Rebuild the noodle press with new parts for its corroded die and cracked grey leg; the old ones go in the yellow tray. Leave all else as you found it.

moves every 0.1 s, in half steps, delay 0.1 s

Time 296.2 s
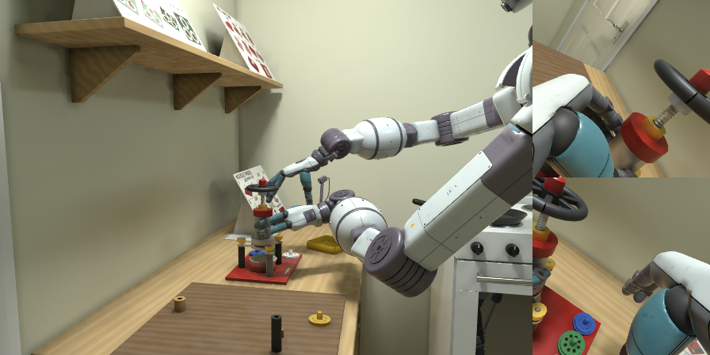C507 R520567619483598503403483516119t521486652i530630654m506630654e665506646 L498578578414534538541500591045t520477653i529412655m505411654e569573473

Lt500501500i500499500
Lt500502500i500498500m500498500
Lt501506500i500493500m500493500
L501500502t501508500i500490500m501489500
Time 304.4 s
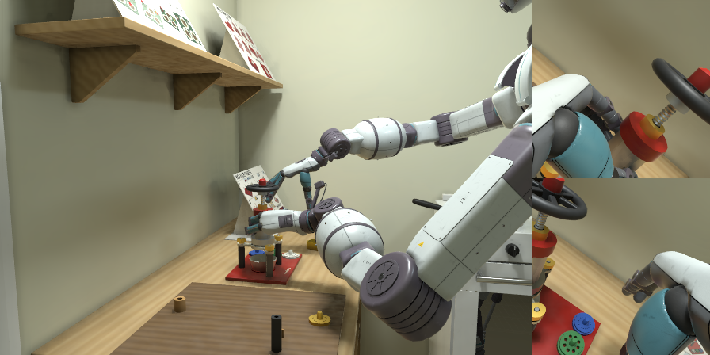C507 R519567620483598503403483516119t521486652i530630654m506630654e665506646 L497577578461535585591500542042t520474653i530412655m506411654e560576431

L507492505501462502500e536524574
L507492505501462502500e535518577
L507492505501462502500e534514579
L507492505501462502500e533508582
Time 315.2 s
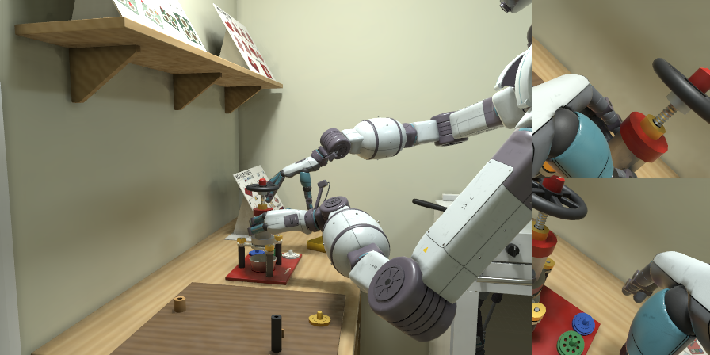C507 R519567619483598503403483516119t521486652i530630654m506630654e665506646 L497577578453535581586500551042t520475653i529413654m505412654e563578435

L506494508501462502500e535514581
L506494508501462502500e532508585
L506492508501460502500e531500587
L505494511501460502500
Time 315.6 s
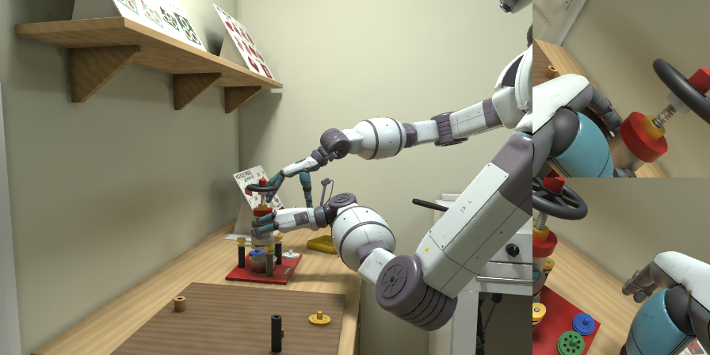C507 R519567619483598503403483516119t521486652i530630654m506630654e665506646 L498577578432534565569500572042t520475653i529413654m505412654e570581451

L505494511500462500500
L505494509498468501500t507465490m501512496e506478573
L503492510498472501500e484468557
L502492508501480502500e480470544
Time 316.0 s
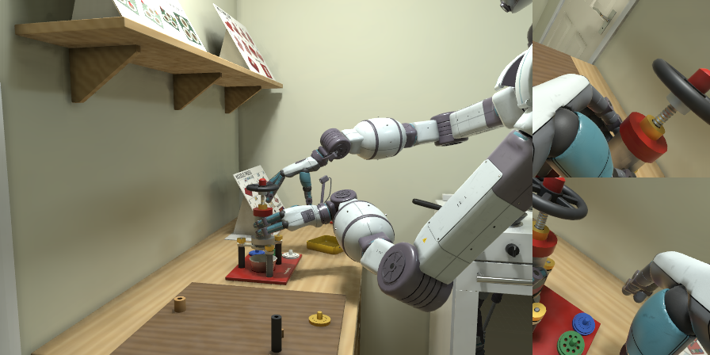C507 R519567619483598503403483516119t521486652i530630654m506630654e665506646 L498577578417535544547500588042t520474653i528413654m505412654e574578470

L501492506501486502500e486478530
Le491484518
hold
hold
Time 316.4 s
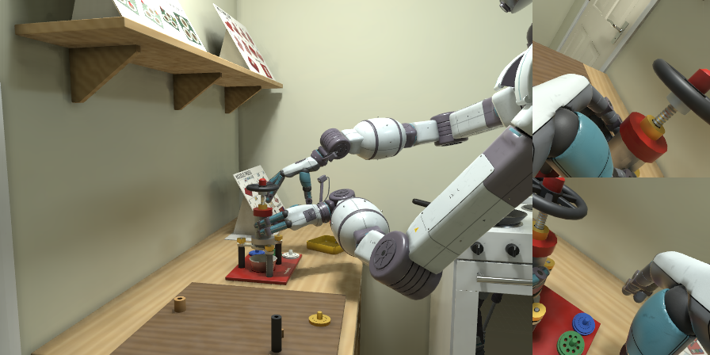C507 R519567620483598503403483516119t521486652i530630654m506630654e665506646 L498577578414534538541500591042t519475653i528413654m505412654e572575473

hold
hold
L500498504e492494502
L499504503t506473494i501517496m501509497e487492500
L499504503t502491499i500506499m500503499e489494501
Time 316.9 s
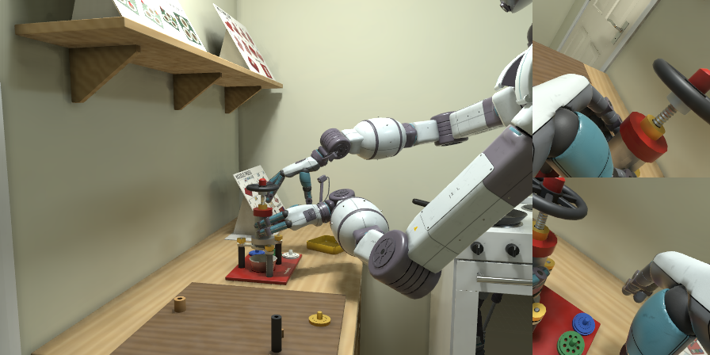C507 R519567619483598503403482516119t521486652i530630654m506630654e665506646 L498577578414534538541500591042t520475653i529413654m506412654e571574473

Lt499500500i499500500m499500500
Lt499500500i499499500m499499500
Lt499500500m500499500
Lt499500500i500499500m500499500
Lt499503500i500498500m500497500
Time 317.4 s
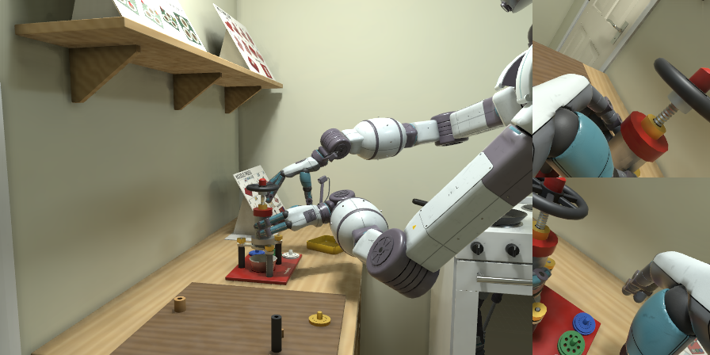C507 R520567619483598503403483516119t521486652i530630654m506630654e665506646 L498578578414534538541500591046t520477653i528410655m505410655e571574473

Lt500506500i500494500m500493500
Lt501508500i501489500m501491500
Lt502507500m501492500
Lt501504500i501495500
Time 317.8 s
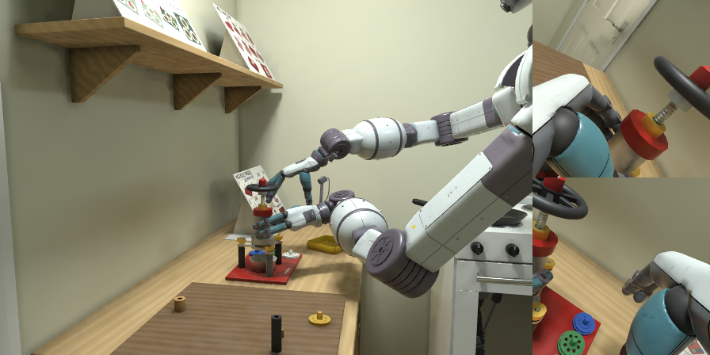C507 R519567619483598503403483516119t521486652i530630654m506630654e665506646 L498578579414534538541500591062t520483653i529401655m506401655e571574473

Lt501501500
hold
L499500498500508500500t500501500i500499500m500499500e484496481
L498500496500518500500t500501500e484506461
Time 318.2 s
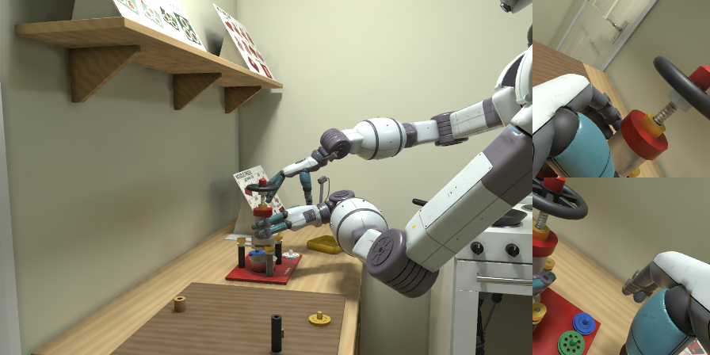C507 R520567619483598503403483516119t521486652i530630654m506630654e665506646 L498578579415534540543500590067t521486653i530399655m506398655e570574472

L496498493500528500500
L498500492500534500500
L494496492500536500500
L494500492500538500500
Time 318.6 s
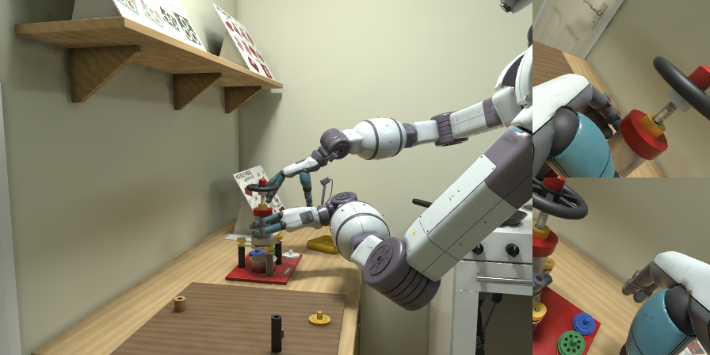C507 R519567619483598503403483515119t521486652i530630654m506630654e665506646 L498578578424534556559500581068t521486653i530398655m506398655e567576462

L494500492500538500500e464494417
L495500494500538500500e463486418
L493498495500540500500e464482420
L493500495500540500500e466478421
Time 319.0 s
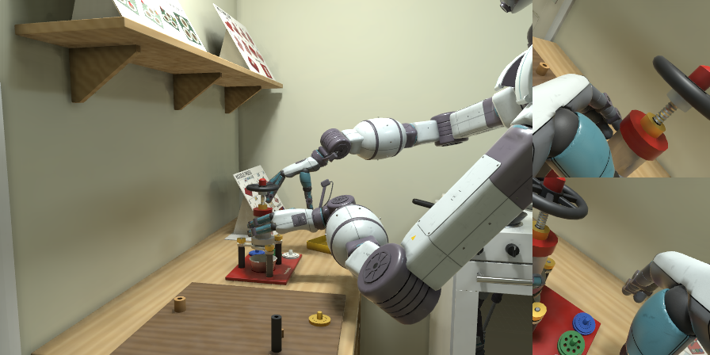C507 R519567619483598503403483516119t521486652i530630654m506630654e665506646 L498578578442534574578500562068t521486653i530398655m506398655e560575446

L493500495500538500500e466476425
L493498495500538500500e465470428
L493500495500540500500e465466431
L491498496502540499500e465462435
